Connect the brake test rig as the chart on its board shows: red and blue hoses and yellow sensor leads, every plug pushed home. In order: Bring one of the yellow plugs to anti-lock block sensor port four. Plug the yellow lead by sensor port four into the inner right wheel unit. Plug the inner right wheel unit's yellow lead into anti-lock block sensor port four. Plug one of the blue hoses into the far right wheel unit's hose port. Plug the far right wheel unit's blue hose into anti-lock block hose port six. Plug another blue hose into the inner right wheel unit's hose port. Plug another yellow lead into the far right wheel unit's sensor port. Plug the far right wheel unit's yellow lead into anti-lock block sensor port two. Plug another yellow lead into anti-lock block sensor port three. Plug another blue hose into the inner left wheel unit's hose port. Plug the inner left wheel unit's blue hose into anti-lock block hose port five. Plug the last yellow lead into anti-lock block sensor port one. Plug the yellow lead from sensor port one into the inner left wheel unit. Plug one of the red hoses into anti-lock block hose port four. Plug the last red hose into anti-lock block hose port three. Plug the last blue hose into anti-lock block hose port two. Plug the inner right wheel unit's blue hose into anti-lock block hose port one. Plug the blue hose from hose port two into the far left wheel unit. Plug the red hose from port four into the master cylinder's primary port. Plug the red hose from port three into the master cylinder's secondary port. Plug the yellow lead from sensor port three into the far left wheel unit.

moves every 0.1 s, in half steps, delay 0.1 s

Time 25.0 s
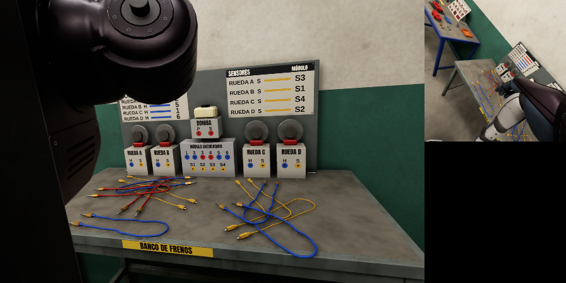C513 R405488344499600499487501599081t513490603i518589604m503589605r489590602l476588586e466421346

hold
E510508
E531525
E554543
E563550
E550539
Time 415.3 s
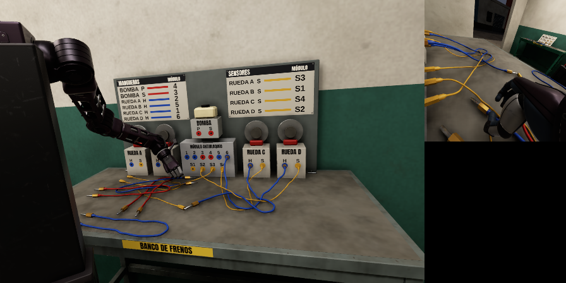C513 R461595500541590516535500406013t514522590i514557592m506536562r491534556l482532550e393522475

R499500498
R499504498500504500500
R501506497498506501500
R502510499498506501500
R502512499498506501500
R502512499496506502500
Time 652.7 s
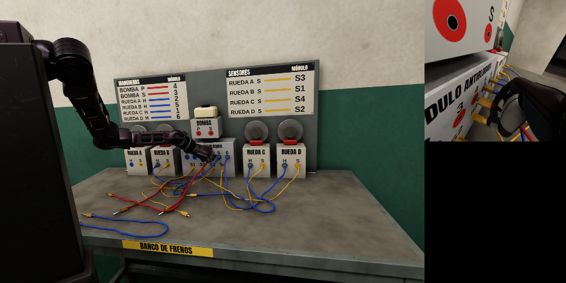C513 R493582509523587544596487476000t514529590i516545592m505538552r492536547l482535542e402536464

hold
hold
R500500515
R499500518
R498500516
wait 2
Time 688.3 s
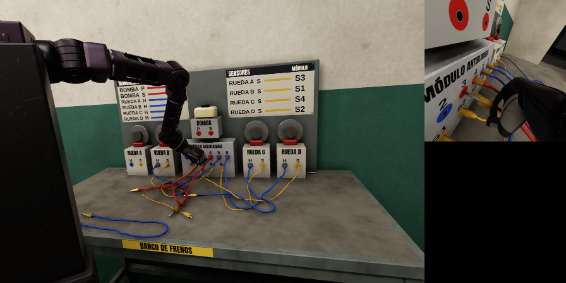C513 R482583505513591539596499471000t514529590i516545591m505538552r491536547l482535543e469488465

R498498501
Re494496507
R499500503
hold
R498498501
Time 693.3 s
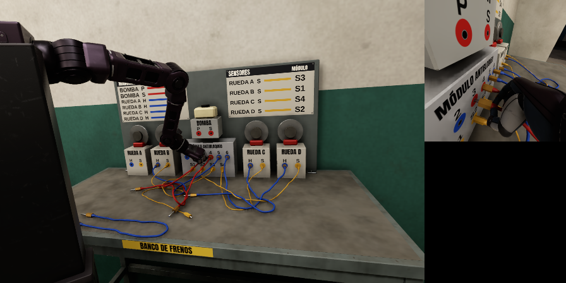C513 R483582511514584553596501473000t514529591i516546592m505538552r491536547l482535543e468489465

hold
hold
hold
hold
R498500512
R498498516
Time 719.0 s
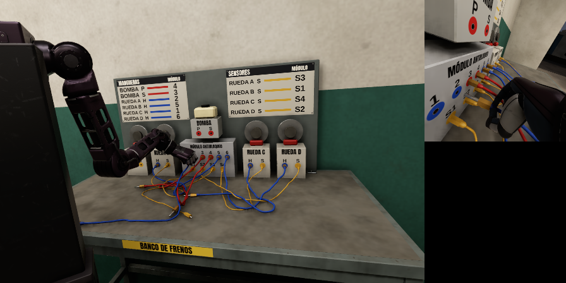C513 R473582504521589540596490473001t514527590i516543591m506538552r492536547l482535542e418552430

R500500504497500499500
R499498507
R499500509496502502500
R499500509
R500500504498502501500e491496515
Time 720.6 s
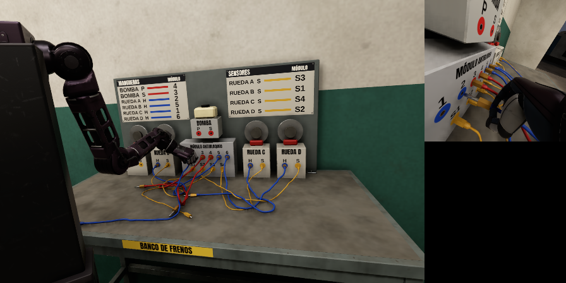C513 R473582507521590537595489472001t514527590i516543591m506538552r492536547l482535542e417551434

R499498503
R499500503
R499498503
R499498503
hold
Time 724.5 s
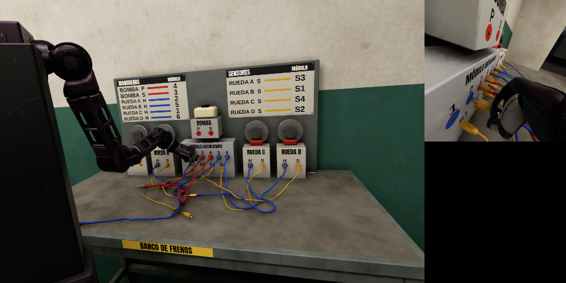C513 R474582511521589541596489474001t513527590i516543592m506538552r491536547l482535542e418551437

hold
R500502511
R500502515
R500500515
hold
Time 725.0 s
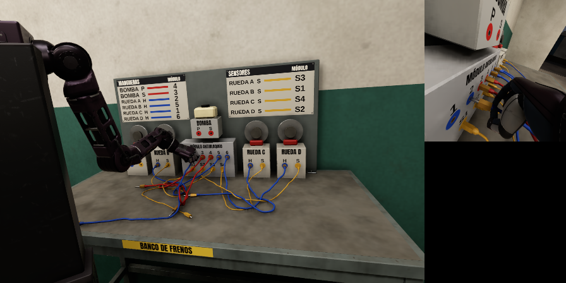C513 R474582511521589541596489474001t512527590i516543591m506538552r491536547l482535542e418550437

hold
R499502509
hold
hold
R499502513
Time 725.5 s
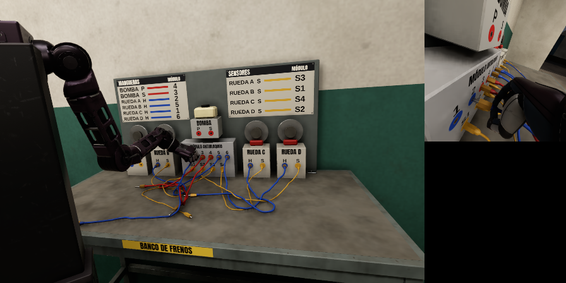C513 R474582512521589541596489474001t512527590i516543591m506538552r491536547l482535542e418550438

R499502518
R499500518
R500500515
hold
hold
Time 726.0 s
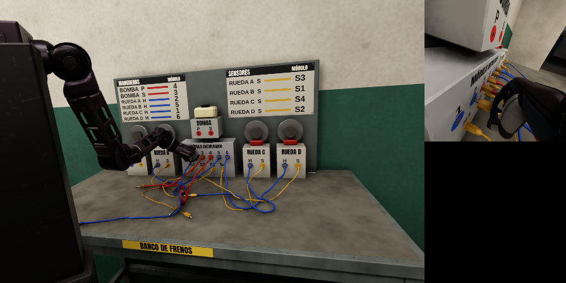C513 R474582513521589541596489473001t512527590i516543591m506538552r491536547l482535542e418550439

hold
R501500519
R500500522
R500500522
hold
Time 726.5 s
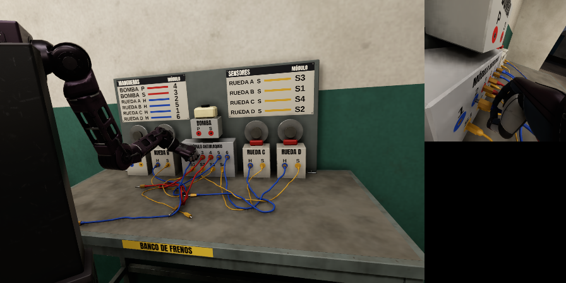C513 R474582514521589541596489473001t513527590i516543591m506538552r491536547l482535542e418549440

hold
hold
hold
R499500513
R499500518
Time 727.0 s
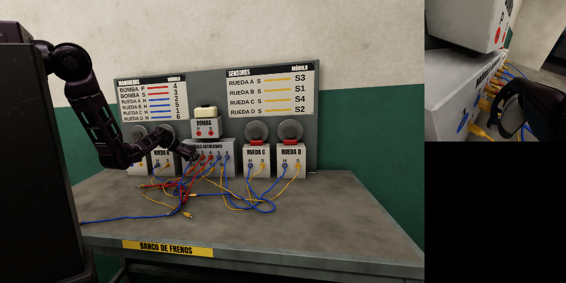C513 R475582515521589541596489474001t513527590i516543591m506538552r491536547l482535542e419549441

hold
R497500514
hold
hold
hold
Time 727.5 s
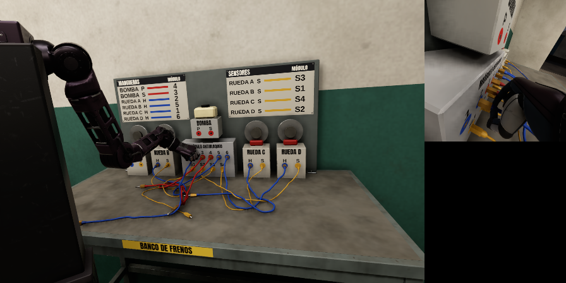C513 R475582516521589541596489473001t513527590i516543591m506538552r491536547l482535542e419549442

R496500512
R495500515
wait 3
R495500515
hold
hold
R496500510
R496500506
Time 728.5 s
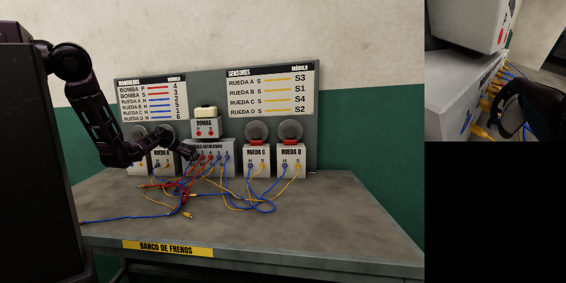C513 R475582516522589541596489473001t513527590i516543591m506538552r491536547l482535542e419549442

R494500502
R494500500
R493500499
R494500496
R493500494
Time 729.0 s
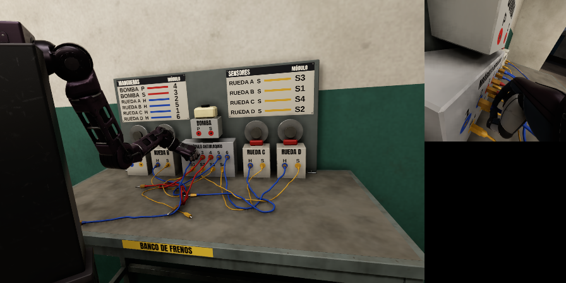C513 R474581516521589541596489474001t513527590i516543592m506538552r491536547l482535542e418549441

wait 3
Rt502517491
hold
hold
Rt503515492i503486490m500500501l500500501
R496502500t502508495i501495495m500499504r500500502l501498502
Rt501500499i499506499m500497507r501497505l501497504
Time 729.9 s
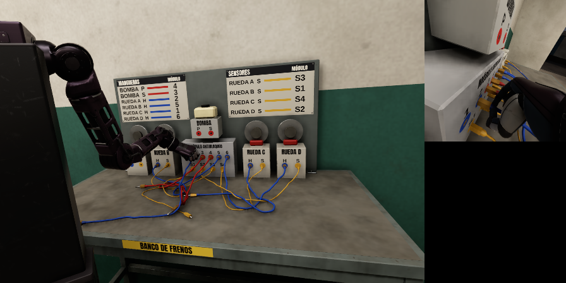C513 R474581515521589541596489474001t514528591i516544592m506538552r491536547l482535542e418549440

Rt500497500i499510500m500499505r501498507l501498506
Ri499510500m500500506l500499505
Ri499507500r500500504
Ri500502500l500500502
R499498498
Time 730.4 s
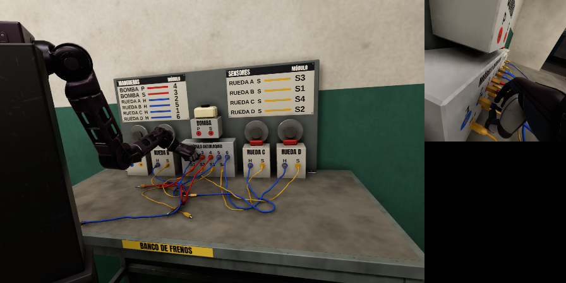C513 R474582515521589541596489474008t514525591i515554591m506536561r492534554l482533549e418549440

hold
R498496496i500499500
R495486489
R490472476500498500500
R488460453503490501500
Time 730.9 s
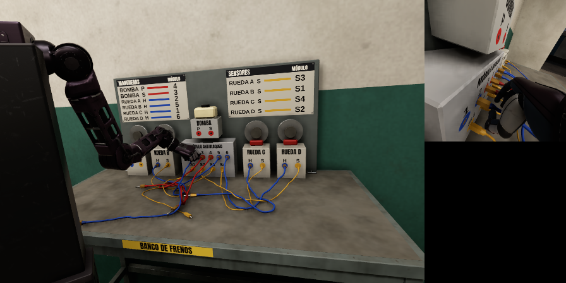C513 R474581515521589541596489474008t514524591i515554591m506537562r492534556l482533550e418550440

R486454434503482501500
R492454421503474501500e517516404
R497458419502468499500e529510396
R500470426502466499500e534502398
R502480441503470501500
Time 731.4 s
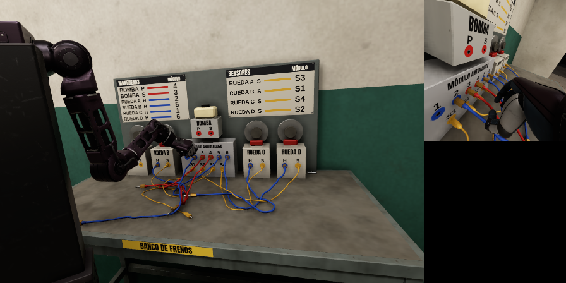C513 R472570499513588545599490491008t514524591i515554591m506537562r492534556l482533550e420553420

R500490468503482501500
hold
R496500502500498500500
hold
Rt500499500i499502500
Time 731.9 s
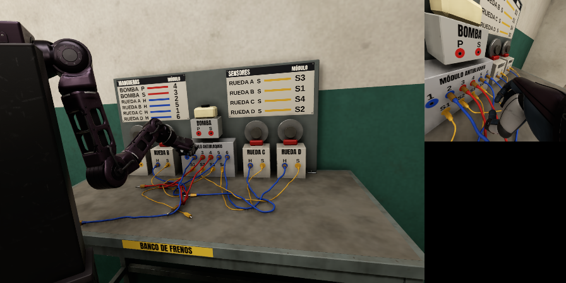C513 R472568491506587548599490505008t514524591i515554591m506537562r492534556l482533550e424553409

R500500489498492501500t500497500i499504500
R501504476498478501500
R504504466498468501500
R505502464498466501500e561470426
R505500465498466501500t500499500e570460427
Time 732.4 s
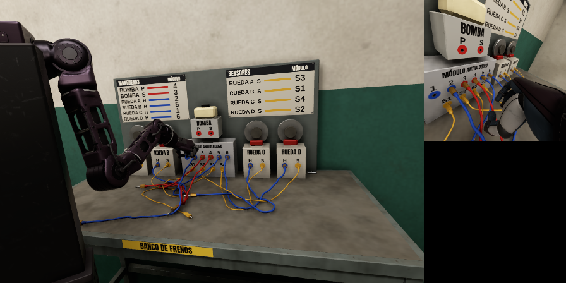C513 R472568487500588547598491518013t514522591i514558591m506537562r492534556l482533550e428551401

R506502467496464502500e565454431
R506504467497464503500e557452438
R504504468499464503500e557448443
R505506470499466503500
R507506474498466501500
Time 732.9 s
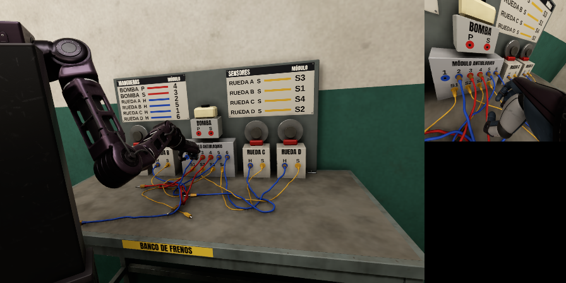C513 R474569479484589543588493547014t514521591i514558591m506537562r492534556l482533550e443540384

R507510475496466502500
R506512478497464503500
R505514481497466503500
R505514481499466503500e555436493
R506518483498466501500e551442503
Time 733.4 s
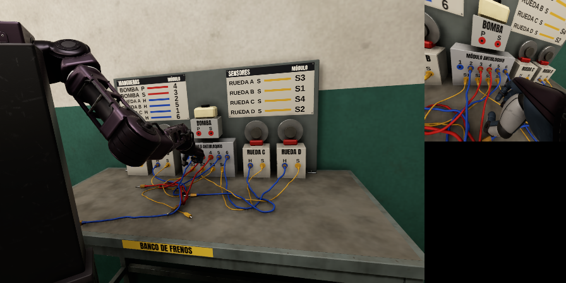C513 R476572473471589534570496571014t514521591i514558591m506537562r492534556l482533550e459523376

R507520484498464501500e555438514
R506524487497464503500e559436528
R507528486497466503500e553446535
R509532490496468502500e528484532
R510536492498466501500e496530523
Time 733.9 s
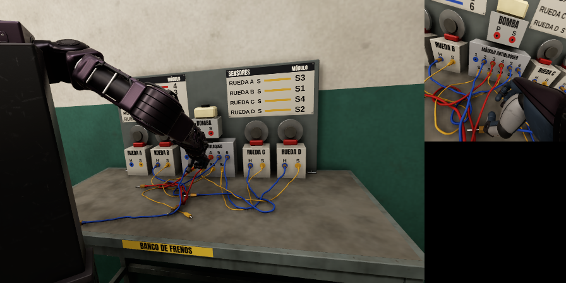C513 R478578468461589522545498589014t514521591i514558591m506537562r492534556l482533550e472509380

R504538494498464501500e480558525
R502542495499464503500e481558534
R503540497498470501500
R504534498498476501500
R502522499500484500500
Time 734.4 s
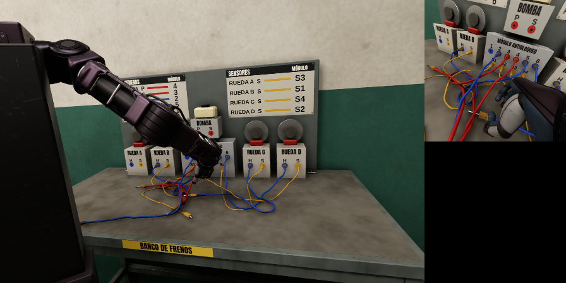C513 R480588466455589508518500598014t514521591i514558591m506537562r492534556l482533550e469519387

hold
R497502499
hold
hold
hold
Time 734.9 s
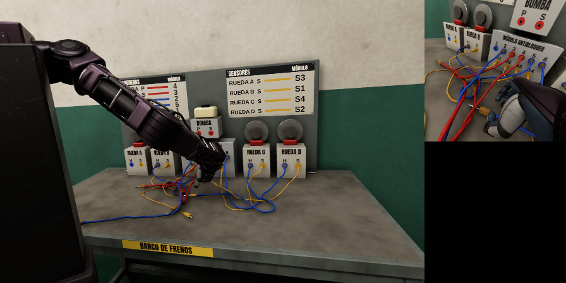C513 R481591466454589505511500599014t514521591i514558591m506537562r492534556l482533550e469522390

hold
R497498503
R495498504
hold
R496500502
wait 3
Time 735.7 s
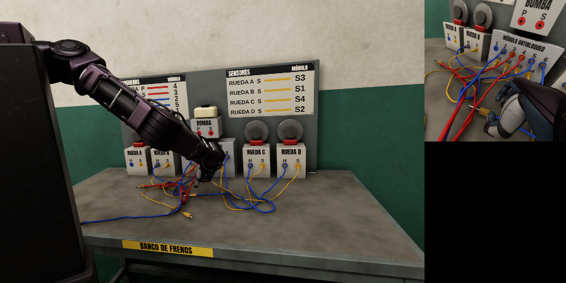C513 R481591466454589505511500599014t514521591i514558591m506537562r492534556l482533550e469522391

R497504503
R498508505498498501500
R499510507497496499500
R497510510499496498500
R497510508
R496510506500498500500
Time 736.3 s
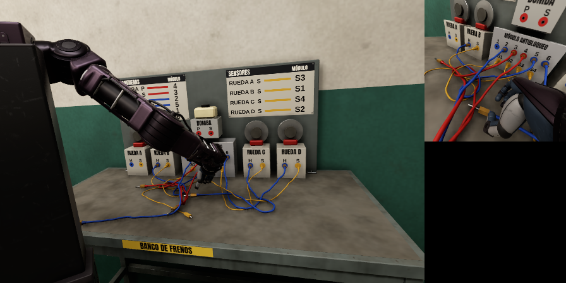C513 R481593468454589504509501600014t514521591i514558591m506537562r492534556l482533550e469523393

R498510505500498500500
R498510505500496500500
R497510503
R497510503
R498510501500498500500
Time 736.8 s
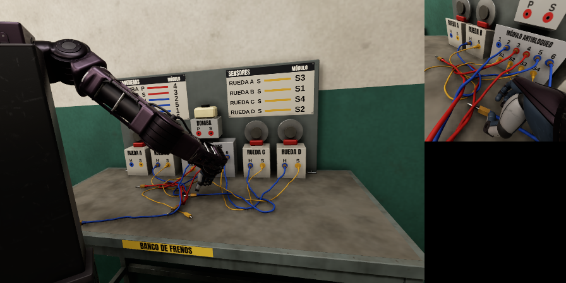C513 R481596469454589503507501600014t514521591i514558591m506537562r492534556l482533550e468525396

R496512502
R496512502
R496512502
R498510501
R497512499
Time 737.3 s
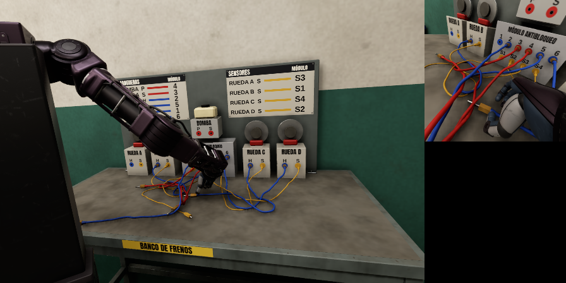C513 R481599469454589502506501600014t514521591i514558591m506537562r492534556l482533550e467527398

R497512499
R498512501
R499510503
R499510503
R496510502
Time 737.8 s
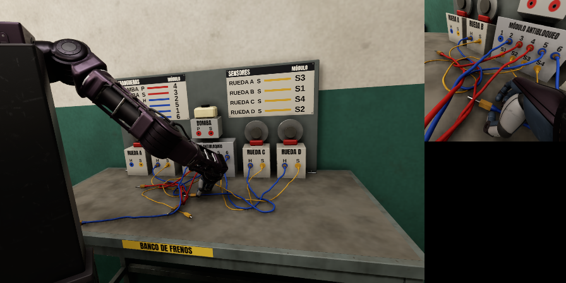C513 R481602469454589502506501600014t514521591i514558591m506537562r492534556l482533550e466529400

R496508502
R496506500
R496504500
R496504500
R498504501
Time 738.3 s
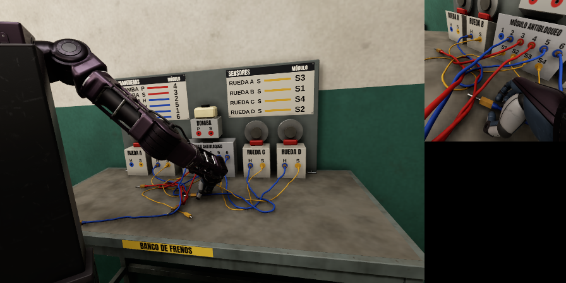C513 R481605469454589502506501600014t514521591i514558591m506537562r492534556l482533550e465530401

R498504501
R498504501
R498500501
hold
hold
Rt499500500
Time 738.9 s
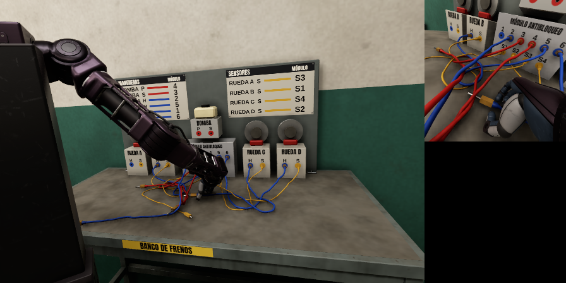C513 R481605469454589502506501600014t515521590i514558591m506537562r492534556l482533550e465531402

hold
Ri500500501
Rt499502500i500498501
Rt500505500i500495500
hold
Ri501495500
R496498502i500495500
Rt500501500i501495500
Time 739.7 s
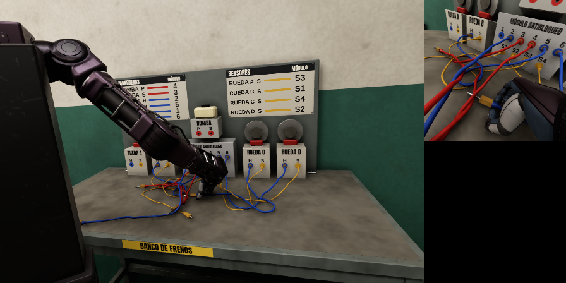C513 R481605469454589502506501600007t515525590i515553592m506537562r492534556l482533550e465531402

Rt500497500i501495500
R498500501i501495500
Ri500495500
Ri500495499
Ri501495499
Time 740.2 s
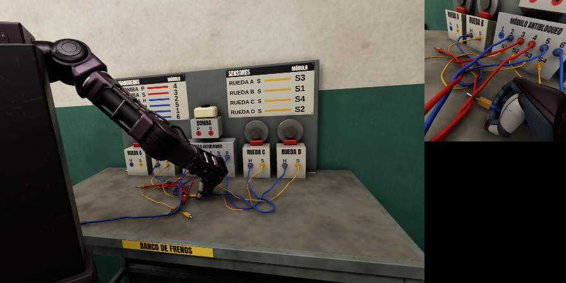C513 R481605469454589502506501600005t515524590i516546592m506537562r492534556l482533550e465531402

Rt500504499i501497498
Rt501509497i502493495m500500498r500500498l500500498
Rt501516493i502488491m500500497
Rt501514494i502488492r500500497l501500498
Rt501509497i502492496m500500497l501500498
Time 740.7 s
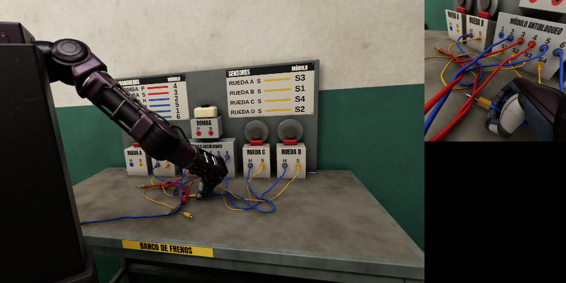C513 R481605469454589502506501600001t515526590i516543591m506537560r492534554l482533549e465531402

Rt500506498i501493497m500500497r500500498
Rt501507498r500500498l500500498
Rm500500497r500500498l500500498
Ri501492495r500500498
hold
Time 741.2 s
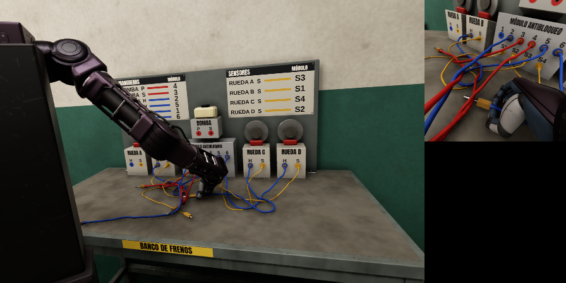C513 R481605469454589502506501600001t514526590i517543592m506537556r492534551l483533546e465531402

Rm500500498r500500498l500501498
hold
hold
Ri502493495m500501500
R496498502t500504499i500500498m500500503r500500501l500500502
Rt500499500i499508499m499500507r500500505l500499503
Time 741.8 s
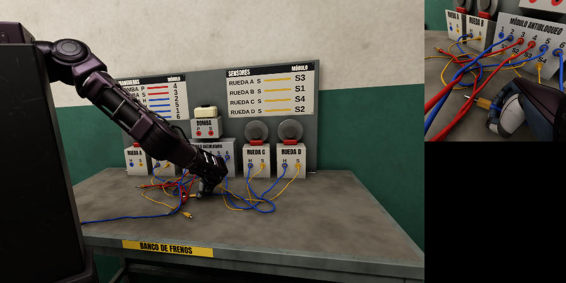C513 R481605469454589502506501600001t514526590i516543592m506537553r492534549l483534544e465531402

Rt500498500i499511500m499499505l500499506
Ri499510500m500500503
Ri499506500m500500502r499500503
Ri499502500m500500503
Rm500500503
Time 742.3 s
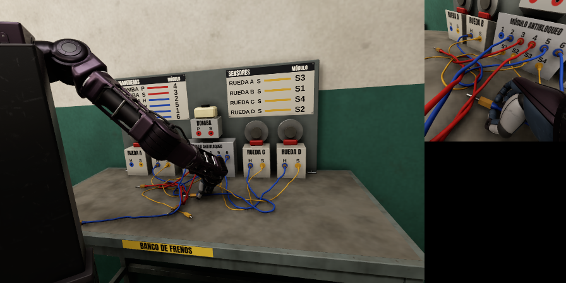C513 R481605469454589502506501600009t514525590i515555592m505536559r492534554l482533550e465531402

Ri500499500
R496498500
hold
R497498499
R497496499
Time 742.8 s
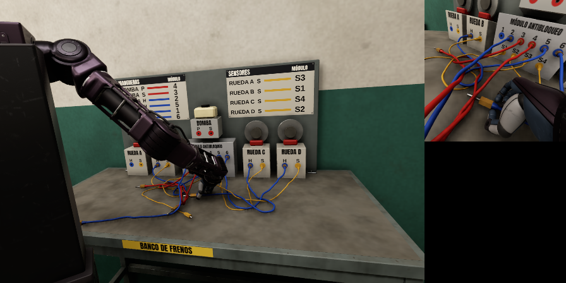C513 R481605469454589502506501600009t514524590i514555592m505536562r491534555l482533550e465530402

hold
hold
hold
R496500502t500504500i500495500
hold
R496502502i500495500
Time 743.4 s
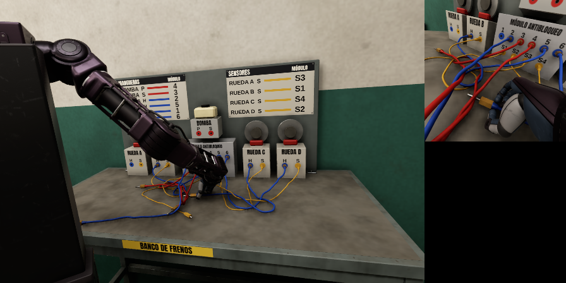C513 R481605469454589502506501600006t514526590i515553592m505536562r491534555l482533550e465530401

Rt500502500i500495500
Ri500495500
R498498501t500498500i500499500
Rt501502498i501496497m500500499r500500499
Rt501507496i502493495m500500497r500500498l500500498
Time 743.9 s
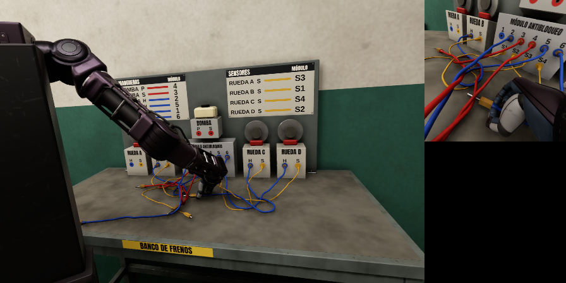C513 R481605469454589502506501600003t514527591i515548592m505536562r491534555l482533550e465530402

Rt501512494i502489493
Rt501513494i502487493m500500497r500500497l501500498
Rm500500497l501500498
Rt502512494r500500498
Rt503513494i501488492m500500497r500500498l500500498
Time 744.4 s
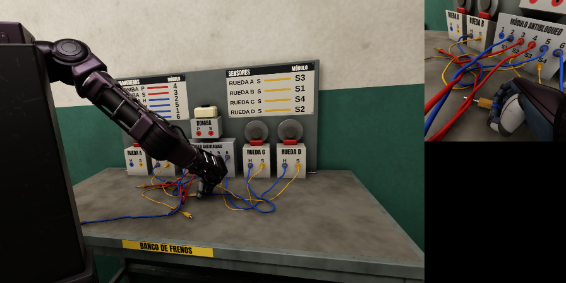C513 R481605469454589502506501600000t514529589i517545591m505537558r491534552l483533547e465530402

Rr500500498l500500498
Ri502487492m500500497r500500498
Rr500501498l500500498
Rr500501498l500501498
hold
Rt502514493m500501499r500501498
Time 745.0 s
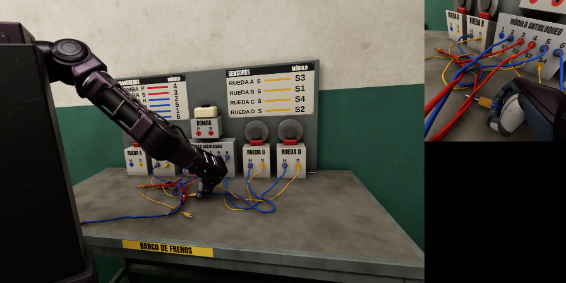C513 R481605469454589502506501600000t514530589i516545591m505537554r491535549l482533544e465530402

hold
hold
hold
hold
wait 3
R506498500
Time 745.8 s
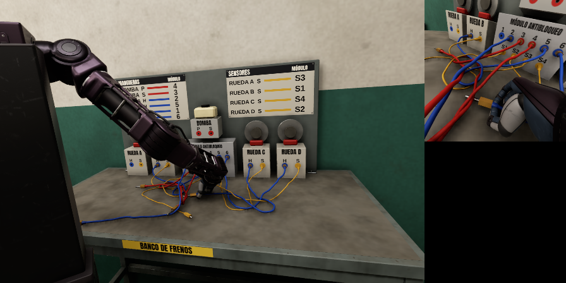C513 R481605469454589502506501600000t514530589i516545592m505537553r491536548l482534543e465530402

R516498498
R532494498
R540488499
R530480499499502498500
R513472499499504498500
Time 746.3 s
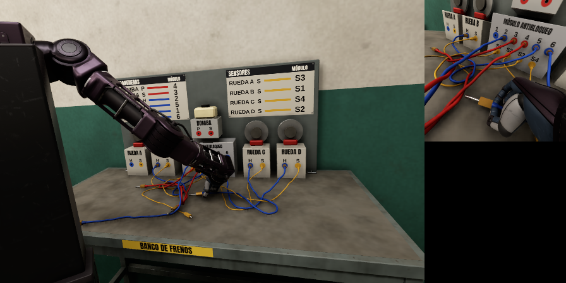C513 R488604468454589502506501600000t514530589i516545592m505537553r491535548l482534543e466530405

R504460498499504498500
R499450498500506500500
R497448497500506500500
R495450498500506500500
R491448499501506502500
